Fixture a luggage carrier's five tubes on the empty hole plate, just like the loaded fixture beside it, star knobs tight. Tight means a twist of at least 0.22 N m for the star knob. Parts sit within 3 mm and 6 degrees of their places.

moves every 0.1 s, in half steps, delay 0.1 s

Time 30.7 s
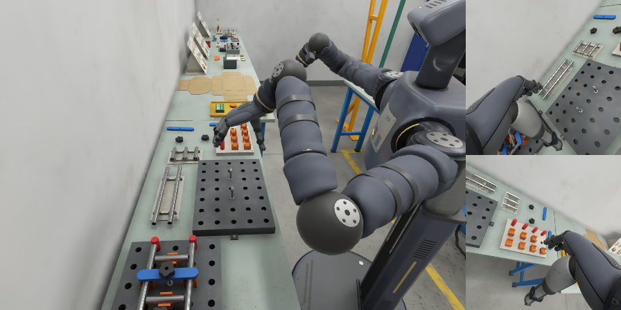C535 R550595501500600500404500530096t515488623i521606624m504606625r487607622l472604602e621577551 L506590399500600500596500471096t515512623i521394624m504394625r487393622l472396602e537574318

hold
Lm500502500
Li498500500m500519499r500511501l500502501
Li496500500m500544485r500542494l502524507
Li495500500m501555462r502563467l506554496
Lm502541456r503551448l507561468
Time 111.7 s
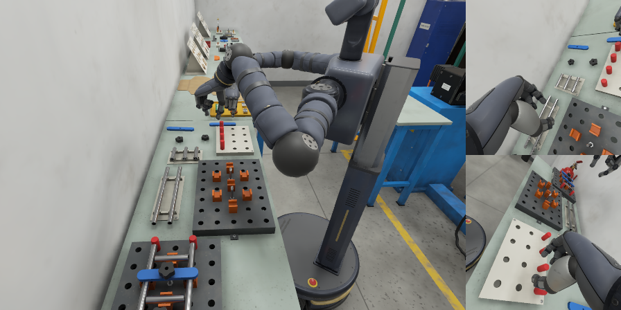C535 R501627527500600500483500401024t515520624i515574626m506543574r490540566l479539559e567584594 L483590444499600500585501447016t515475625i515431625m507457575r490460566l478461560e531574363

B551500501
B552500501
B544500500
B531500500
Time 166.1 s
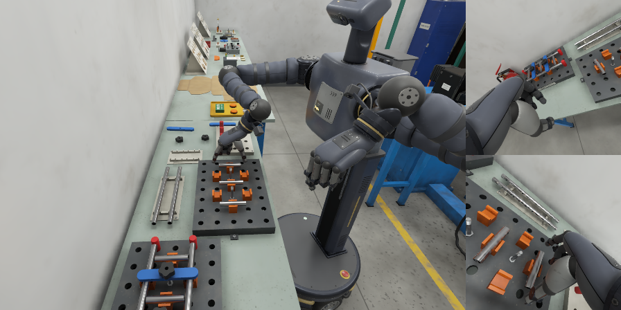C535 R497637446500600500400500493069t515490624i516603624m506543574r490540566l479539560e496585525 L547590360500600502596500529016t515475625i515431625m507457575r490460566l478461560e640574339

R406472507492500500500t500512500i500486500e500480542 L393506532506510502500
R400488508490500500500t500513500i500486501 L395508534506508502500e382514490
R396496508490500500500t499513500i500486501 L395510532504508502500e392504500
R396500506488500500500t500512500i500488500 L395512532504510502500
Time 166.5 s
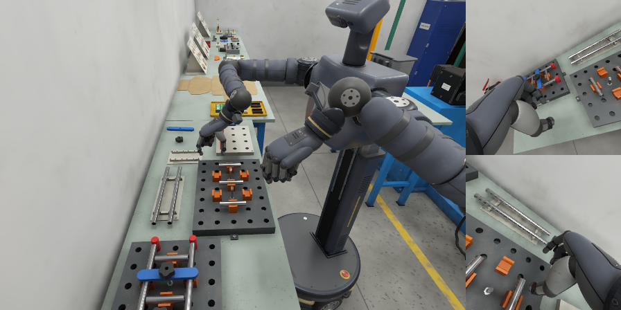C535 R478630447500600495400500494040t515508624i515582625m506543574r490540566l479539560e496580532 L524592366500600506598499522016t515475625i515431625m507457575r490460566l478461560e613578334

R398514508488500500500t500510500 L397520532506510502500
R404526506490500502500t500501500i500497500 L397524530506508502500
R426548505492500502500t500501499i500493499m500500499l500501499 L397528528504506502500
R452566502t500502500i500499500m500500501l500501500 L399532528504506502500
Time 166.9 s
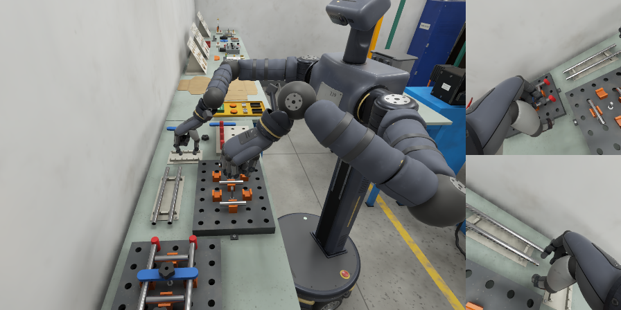C535 R456632448501599487400500494022t515521625i515570625m506543574r490540566l479539560e496583536 L501596373500599510599499515016t515475625i515431625m507457575r490460566l478461560e591581337

R476566501i500497499m500501500 L401536528504506504500
R492554500t501509499i501494499m500500499r500500498l500500499 L403544528502506504500e429512535
R498530500t500501500i500499500m499500500r500500501l500499500 L409552527502506502500
Rt500501500i500503501m500500501r500500501 L413560525502504502500
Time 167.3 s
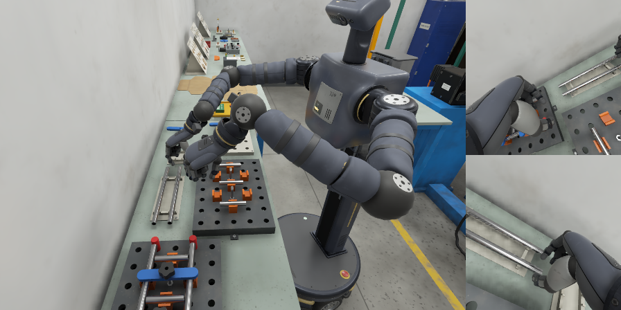C535 R449645449501599486400500493017t515524624i515566625m506544574r490540565l478540559e497590535 L479604380500599513599499510016t515475625i515431625m507457575r490460566l478461560e573584345

Rr500500501 L419570523502504502500
R502500500l501500500 L427580519
L439590514502502504500
L454598512
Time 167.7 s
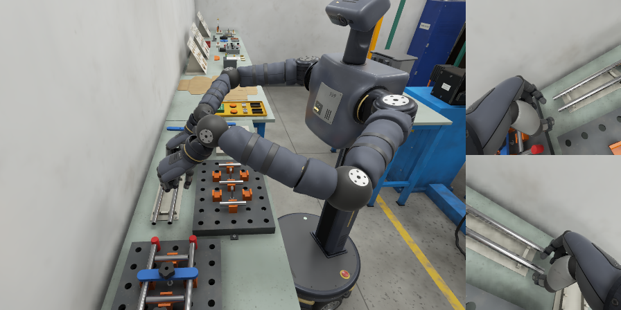C535 R449646449501599485400500494017t515524624i515569626m506544574r490540566l478539560e497591535 L461619386501599514600499507016t515475625i515431625m507457575r490460566l478461560e560590354

L468596507
L480588503
L492572500e500526510
L498554498
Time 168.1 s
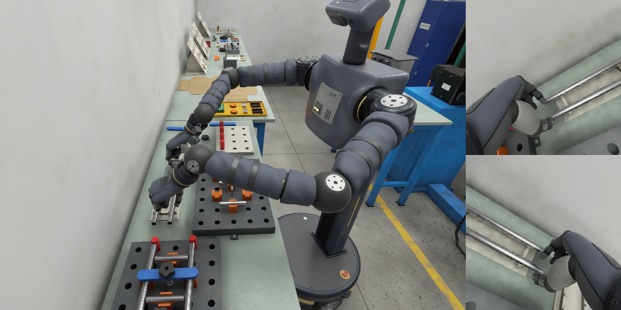C535 R449646449501599485400500494017t515524624i515569626m506544574r490540566l479539559e497591535 L453639388500599515600500506016t515475625i515431625m507457575r490460566l478461560e555599361

L500528498
hold
hold
hold
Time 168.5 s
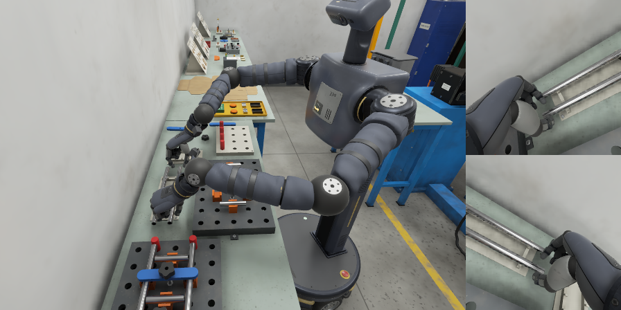C535 R449646449501599485400500494017t515524624i515569626m506544574r490540566l479539559e497591535 L453646388499599515600500506016t515475625i515431625m507457575r490460566l478461560e556601362

hold
hold
L500498498
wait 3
R502516500 L502516502
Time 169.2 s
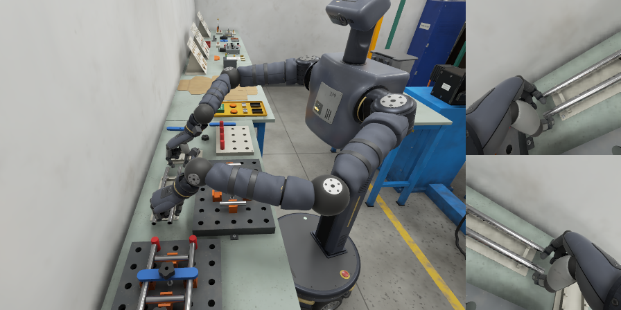C535 R449646449501599485400500494017t515524624i515569626m506544574r490540566l479539559e497591535 L453646388499599515600500506016t515475625i515431625m507457575r490460566l478461560e556601361

R502530500498500498500t500501500i500498500 L504532502t500498500i500501500
R502530500i500499500 L502532502t500499500i500502500
R500518502t500501500 L500520500
R502508500
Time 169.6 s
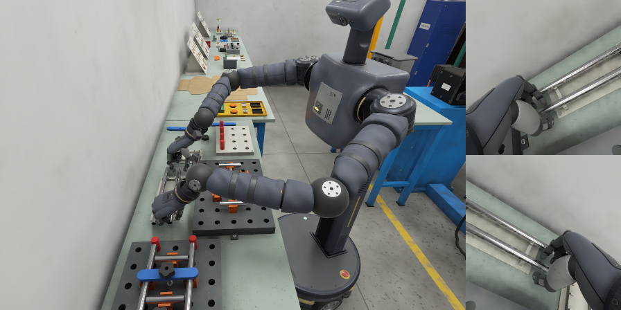C535 R449651449502599485400501494016t515525624i516568626m506544574r490540566l479539559e498593535 L453652388499599515600500506015t515474625i516432625m507457575r490460566l478461560e556604362

R502502500 L502502500
hold
Rt500504500i500495500 Lt500495500i500504500
Ri500494500 Li500505500
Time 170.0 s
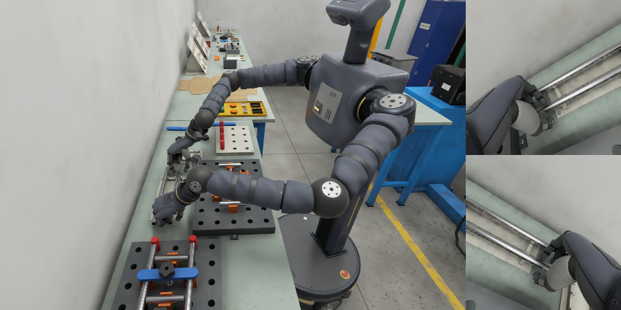C535 R450652449502599485400501494016t516526624i516568626m506544574r490540566l479539559e498594535 L454652388499599515600500506014t515474625i516433625m507457575r490460566l478461560e556604362

Rt500504500i500494500 Lt500495500i500505500
Rt499504500i500493500 Lt500495500i500505500
R500500500t499504500i500493500 Lt499495500i500505500
Rt500504500i500499499 Lt500495500i500501500
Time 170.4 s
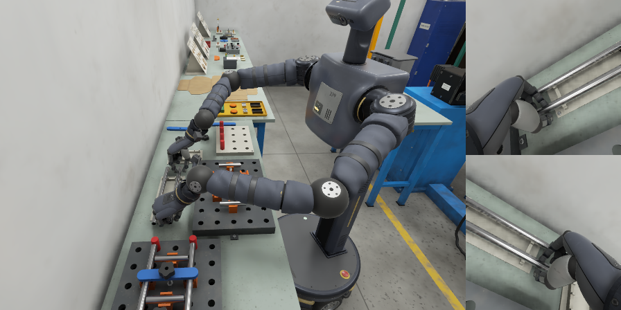C535 R449652449502599485400501494007t515531624i515561626m506544574r490540566l479539559e498594535 L454652388499599515600500506005t515468625i515438626m507457575r490460566l478461560e556604362

Rt500504500i500500499 Lt500499499i500503499
Rt500502499i501492498 Lt500494498i501508498m500500499r500500499l501500499
Rt500507498i502485497m500500498r500500498l500501499 Lt501489496i502514496m500500497r500500497l501500497
Rt501511496i503480494m500500497r500500497l500500497 Lt501486495i503517494
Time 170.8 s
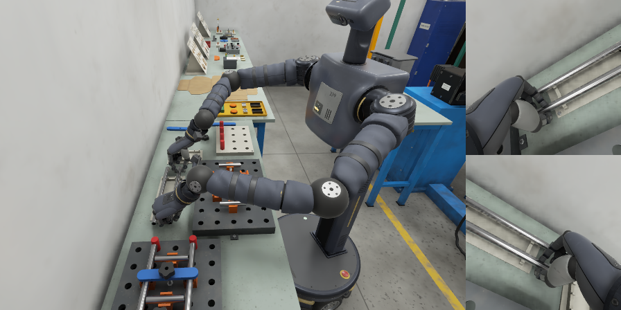C535 R449652449502599485400501494004t515533624i515560626m506544574r490540566l479539559e498594535 L453652388499599515600500506003t515466624i515439626m507457574r490460566l479461559e556604362

R502496500t501513496m500500497r500500497l501500497 L502494500m500500497r500500497l501500497
R504474500m500500497r500500497l501500497e496480500 L502472500t501486496m500500497r500500497l501500497
R506446500m500500497r500500497 L504446500m500500497
R516420503500500502500m500500497r500500497l500500498 L516420501m500500497r500500497l500500498
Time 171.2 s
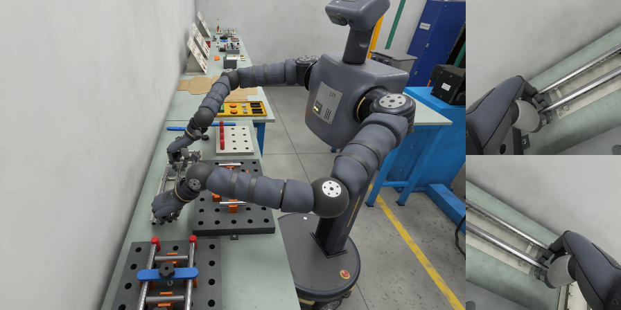C535 R449649449502599485400501494004t515533624i516558626m507544571r490540562l479539556e497592535 L453649388499599515600500506002t515466624i516441625m507456570r490460562l479461555e556603362

R532410503m500500497r500500497l500500498 L532410503i502514495m500500497r500499497l500500498
R558422504 L558422504e534468457
R584446505t501514495m500500497r500501497l500501498e501470518 L584446505500500498500m500500497r500499498l500499498e556480448
R602472506e501482516 L602472506e570492447
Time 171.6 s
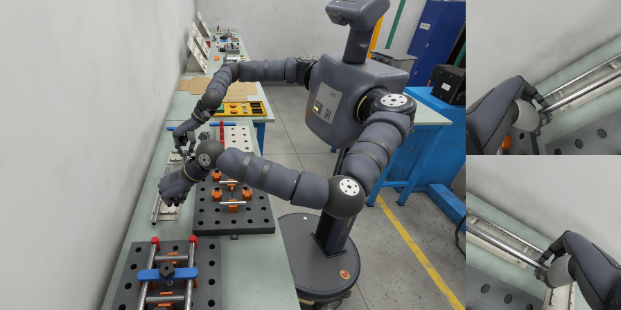C535 R459632449501599484400500494004t515532624i516558626m507544567r490540559l479539554e497585538 L463632388499599515600500506002t515466624i516441625m507456567r490460558l479461553e561597355

R608490506i503484494m500500497l500501498e502494510 L608490506t502485495m500500497r500499498e578496449
R608500508e502504502 L610502506
R608502508m500501498r500501499l500501499e500506494 L610502508m500499498r499499499l500499499
R610502508e497502486 L610502508
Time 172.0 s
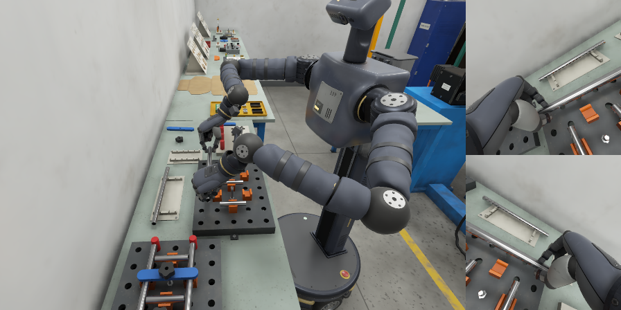C535 R482629451500599484400499494004t515532624i516557626m507544564r490541557l478541551e497583541 L486629390499599515600501507002t515466624i516441625m507456564r490459557l479460552e578595344

R610504506502500498500 L610506506
R602510506m500500499r499501499l500501500 L602512506r500498499
R588520505 L588520505
R560536504 L558536504
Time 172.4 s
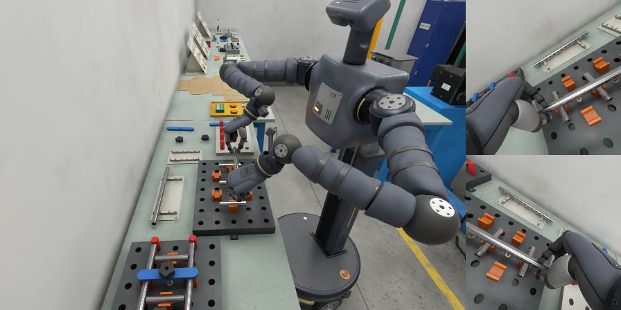C535 R505631452500599485400499494005t515532624i516557626m507545563r490542556l478542551e496585536 L509631391499599515600500506003t515466624i516441625m507455563r490457556l478459551e596594337

R530542501e501522486 L528542501
R508530500 L508530500
hold
hold
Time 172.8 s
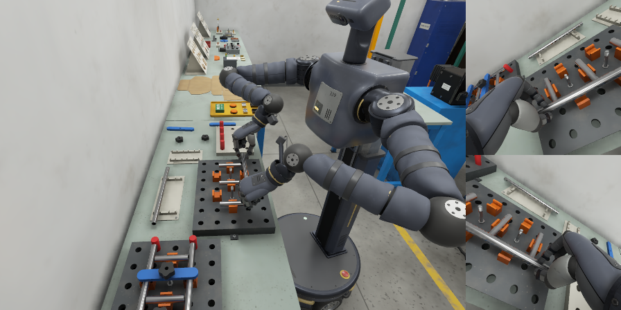C535 R510638453501599485400500494005t515532624i516557626m507545563r490542556l478542551e497589532 L514638392499599515600500506003t515466624i516441625m507455563r490457556l478459551e604594336

hold
R502506502 L504506502
R504514502 L506514502
R504516500 L506516502
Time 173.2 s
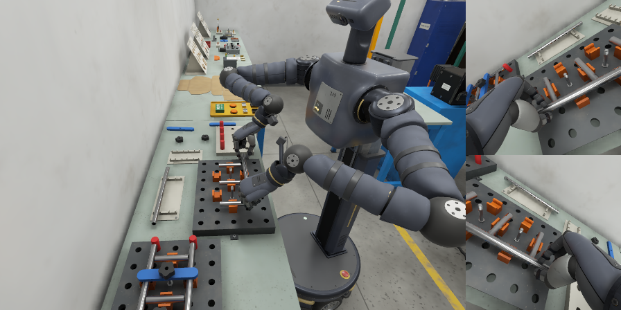C535 R511639453501599485400500494005t515532624i516557626m507545563r490542556l478542551e497590532 L515639392499599515600500506003t515466624i516441625m507455563r490457556l478459551e604594336

R500512500 L502512502
R496508500 L496510500
R494506500 L494508500
R496508500 L496508500
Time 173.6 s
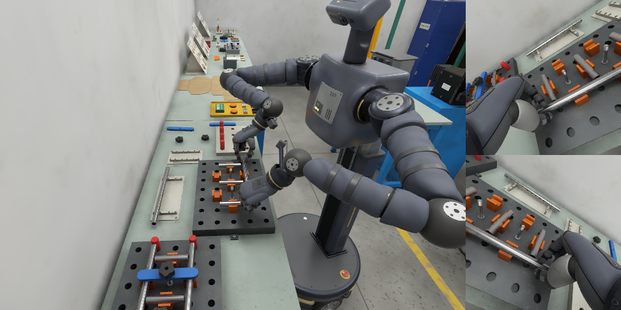C535 R511642453501599485400500494005t515532624i516557626m507545563r490542556l478542551e497591532 L515642392499599515600500506003t515466624i516440625m507455563r490457556l478459551e604595337

R500510500t501511497i501489496 L500508502t501489497i502511497
Rt500504499i500496499 L502506502t500496499i500504499
Rt500499500i500501500 Lt500501500i500499500
Rt500498500i500502500 Lt500502500i500498500
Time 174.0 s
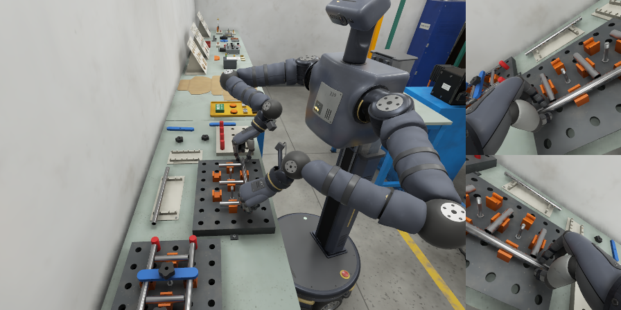C535 R510643453501599485400500494006t515532624i516558626m507545563r490542556l478542551e497592533 L515643392499599515600500506003t515466625i515440626m507455563r490457556l478459551e604596337

Rt500497500i500503500 Lt501503500i500497500
R500500500t500496500i500504500 Lt501504500i500497500
Rt500495500i499508499m500499505r500500503l501498503 Lt500505500i499496500m500502503r500502504l500500503
Rt500498500i499506499m500499504r500499504l500499503 Lm500501507l500501503
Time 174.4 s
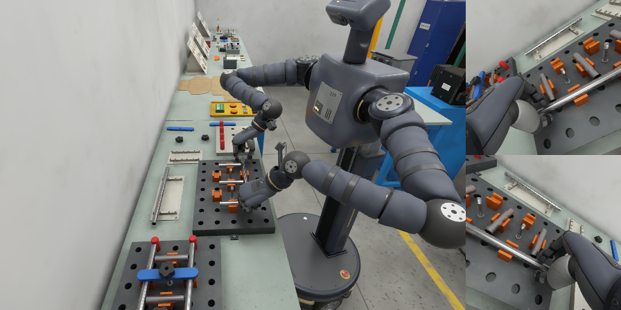C535 R510643453501599485400500494011t515528624i516562626m507545563r490542556l478542551e497592533 L515643392499599515600500506009t516470625i515436626m507455563r490457556l478459551e604596337

Rt500501500i499503499m500499507r500498507l500499504 Lm500501505r500502507l501502506
Rr500500504 Lm499500503r500500504
Rt500501500m499501504r500500504l501498504 Lm499500502r500500504l500500503
Rm499501503 Lr500500502l500500502
